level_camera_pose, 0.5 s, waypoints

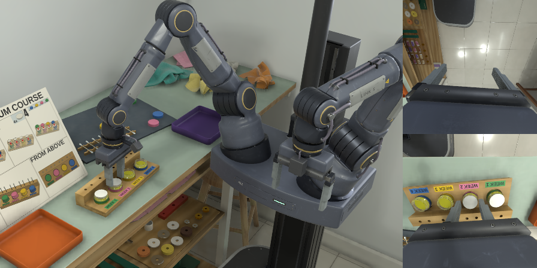R -209 920 1242, 0 100 0, -48 0 -88, 42. L 259 713 932, 0 100 0, 79 0 -61, 110. Base. Camera 977, 3 52 85, 100 -5 0
R448730561500600500452500412042 L565678483500600500579500439110 B500500500

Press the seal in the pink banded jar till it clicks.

R448729561499600500452500412009
